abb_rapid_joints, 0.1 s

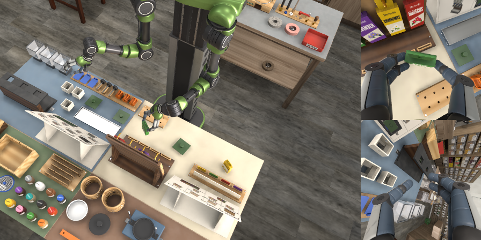R joints 40 -6 126 0 -100 0, 444 -527 1057, 66 -55 -50, 38 -32 86, 32, tips 0 -25 145, 12 23 146, -12 24 147. L joints -11 -10 114 49 -85 63, 470 35 960, 52 -29 -80, -47 -88 1, 50, tips 0 33 145, 12 -36 147, -12 -31 146. Torso joints 726. Base. Camera 1207 522 2602, -46 -18 -87, -48 87 8
T_ROB_R: MoveAbsJ [40.3,-5.5,125.8,0.3,-100.4,-0.2], vmax, fine, tool0;
T_ROB_R: g_MoveTo 31.6;
T_ROB_R: Set_thumb [0.0,-25.1,145.3];
T_ROB_R: Set_index [11.5,23.4,146.1];
T_ROB_R: Set_middle [-11.5,23.8,146.8];
T_ROB_L: MoveAbsJ [-10.7,-10.2,114.4,49.4,-85.3,63.3], vmax, fine, tool0;
T_ROB_L: g_MoveTo 49.7;
T_ROB_L: Set_thumb [0.0,33.4,145.1];
T_ROB_L: Set_index [11.5,-35.6,146.8];
T_ROB_L: Set_middle [-11.5,-31.2,146.2];
Set_torso [725.8];
Set_base [0.0,0.0,0.0];

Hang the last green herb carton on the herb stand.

T_ROB_R: MoveAbsJ [40.3,-5.5,125.9,0.3,-100.4,-0.3], vmax, fine, tool0;
T_ROB_R: g_MoveTo 31.8;
T_ROB_R: Set_thumb [0.0,-24.6,145.8];
T_ROB_R: Set_index [11.5,23.5,146.1];
T_ROB_R: Set_middle [-11.5,23.7,146.9];
T_ROB_L: MoveAbsJ [-3.6,-7.1,117.4,47.7,-88.4,70.0], vmax, fine, tool0;
T_ROB_L: g_MoveTo 34.8;
T_ROB_L: Set_thumb [0.0,23.2,143.4];
T_ROB_L: Set_index [11.5,-23.1,144.7];
T_ROB_L: Set_middle [-11.5,-25.0,145.2];
Set_base [0.1,-0.2,0.0];
